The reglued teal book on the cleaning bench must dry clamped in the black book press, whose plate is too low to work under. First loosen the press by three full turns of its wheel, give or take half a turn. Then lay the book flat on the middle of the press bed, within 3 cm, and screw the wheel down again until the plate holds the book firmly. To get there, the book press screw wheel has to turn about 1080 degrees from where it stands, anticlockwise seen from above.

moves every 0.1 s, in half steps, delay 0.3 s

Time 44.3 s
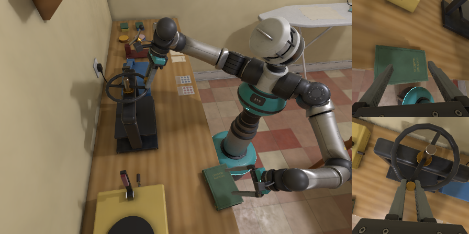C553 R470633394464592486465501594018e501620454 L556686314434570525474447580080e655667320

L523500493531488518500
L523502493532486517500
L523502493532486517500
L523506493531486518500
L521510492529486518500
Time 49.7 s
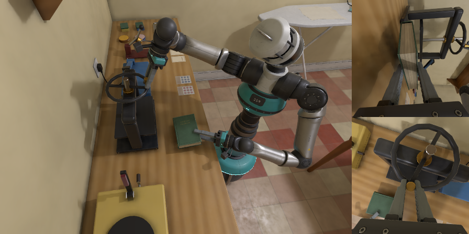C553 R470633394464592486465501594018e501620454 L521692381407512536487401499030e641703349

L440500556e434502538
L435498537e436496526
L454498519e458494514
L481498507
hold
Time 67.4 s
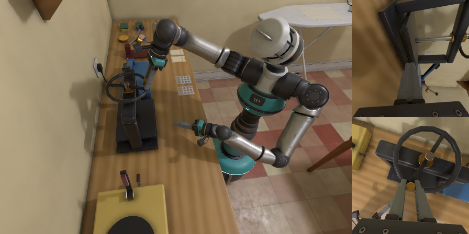C553 R469633389463592486466501594018e503614453 L499686386409519537482402508000e615692342

L500500500
R499502497502498501490
R498502495
R495502491
R495502487
R492502488
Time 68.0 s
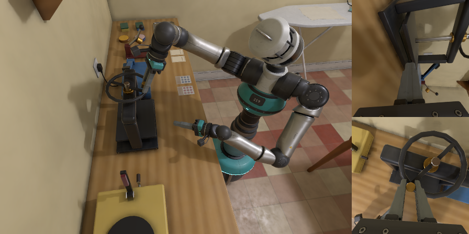C553 R468633388462591485466501594018e503613452 L499686386409519537482402508000e615692342

R493502486
R493502486
R492502488
R492502488
R491502487
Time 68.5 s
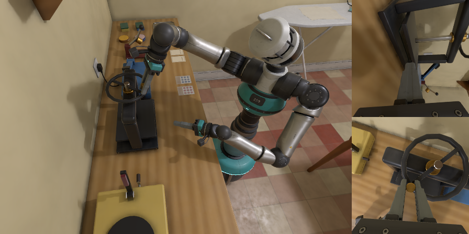C553 R467633385462591485466501594018e503612450 L499686386409519537482402508000e615692342

R490502484
R490502484
R489502486
R488502483501496503500
R485502484
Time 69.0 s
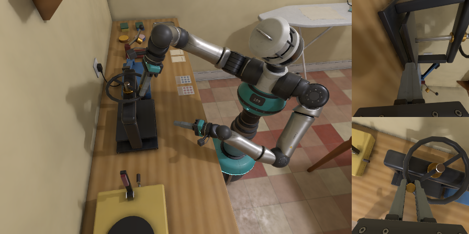C553 R466633383462592486467501594018e503612448 L500686386409519537482402508000e615692342

R485502484
R486502487
R485502484
R481502483
R481502483
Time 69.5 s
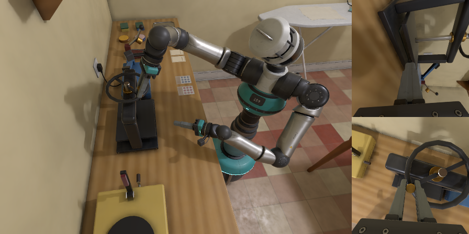C553 R464633381462591485467501594018e503612445 L500686387409519537482402508000e615692342

R479502484
R497502497502500501500
hold
hold
R499502497
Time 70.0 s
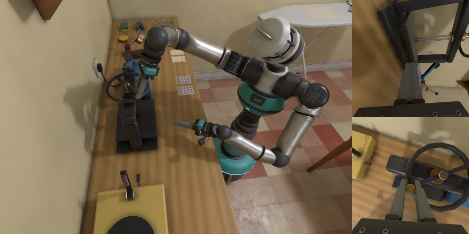C553 R463633380462591485466501594018e503611444 L500686387409519537482402508000e615692342

hold
hold
R499494497501500503540 L500500500500500500540
R499482497501500503540 L500500500500500500540
R499452497503500503540 L500500500500500500540
R505430502502500501540 L500500500500500500540
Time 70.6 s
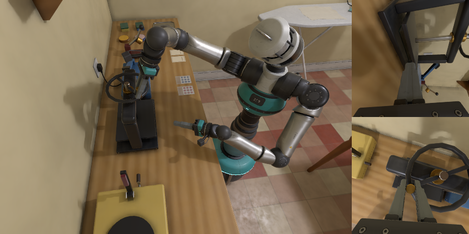C553 R463633380462591485466501594018e503611444 L499686386409519537482402508000e615692342

R525430513500500500534e521458496 L500500500500500500540
R547444528e524460524 L500500500500500500540
R566460539e525466546
R577474544e522476554
R580478547
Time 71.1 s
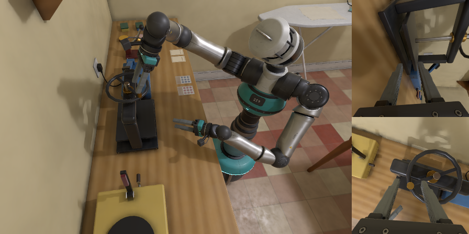C553 R465620381462591485465501594054e506605441 L499686386409519537482402508039e615692342

R575480543
R548488526
hold
hold
hold
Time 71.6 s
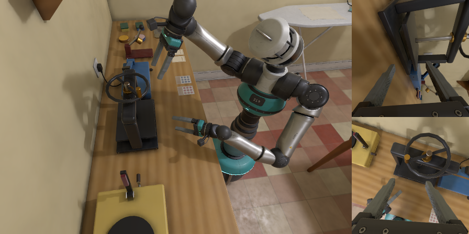C553 R486612393461591485465500594070e511599454 L499686386409519537482402508070e615692342

hold
R500500500
hold
L503498499
hold
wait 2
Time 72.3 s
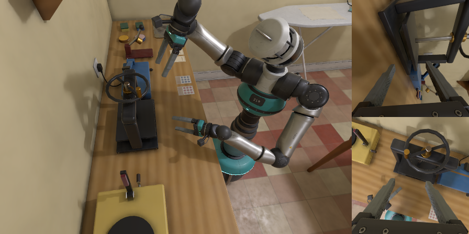C553 R486612393461591486465500594070e511599454 L499686386409519537482402508070e616693342

hold
hold
hold
hold
hold
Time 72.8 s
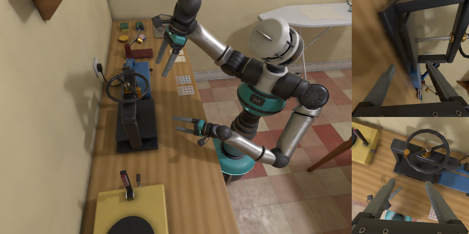C553 R486612393461591486465500594070e511599454 L500686386409519537482402508070e616693342

hold
hold
hold
hold
hold
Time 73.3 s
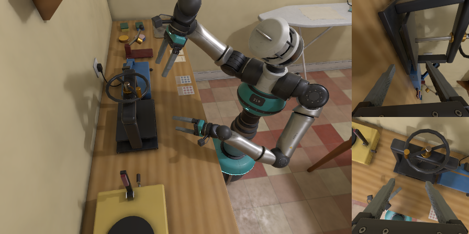C553 R486612393461591486465500594070e511599454 L500686386409519537482402508070e616693342

done
